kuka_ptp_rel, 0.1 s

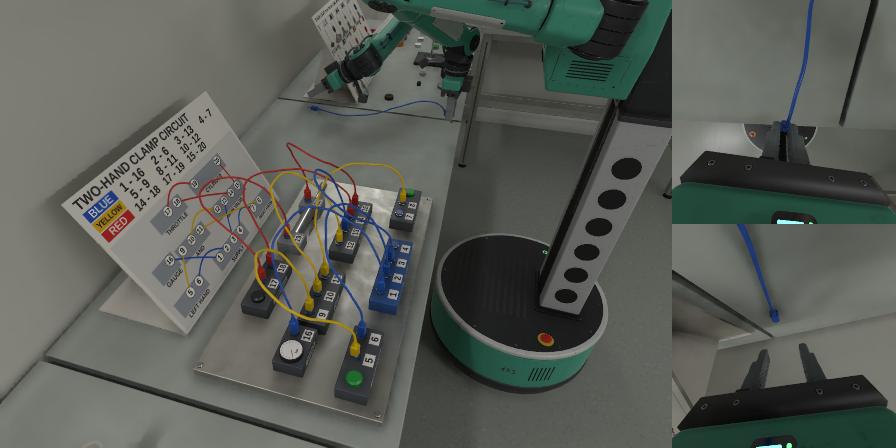R joints 78 15 -107 81 21 -66 -79, 761 -41 72, 81 -8 -58, 11 99 0, 44. L joints 99 9 -122 126 79 -59 112, 335 5 80, -2 -1 -100, -9 -100 1, 12. Torso joints 665. Base. Camera 251 1239 684, 25 -72 -65, -95 -32 -1

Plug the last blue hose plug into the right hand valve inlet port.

L: GRIP(0.0)
